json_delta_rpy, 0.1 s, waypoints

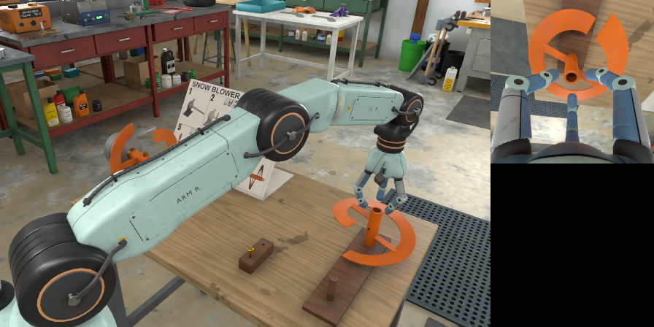R 652 -153 142, 0 0 -100, 23 97 0, 48, tips 0 -32 146, 27 16 146, -28 16 147. Base. Camera -154 -451 694, 64 59 -49, 68 -73 2

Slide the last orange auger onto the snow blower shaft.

{"arm": {"position": {"x": 0.0, "y": -0.1, "z": -15.1}, "rotation": {"roll": -0.1, "pitch": -0.2, "yaw": 0.0}, "grip": 0.33, "thumb": {"thumb_x": 0.0, "thumb_y": -0.1, "thumb_z": 0.0}, "index": {"index_x": 0.1, "index_y": 0.0, "index_z": -0.1}, "middle": {"middle_x": 0.4, "middle_y": -0.4, "middle_z": 0.0}}, "base": {"forward": -0.4, "left": 0.1, "turn_left": 0.0}}
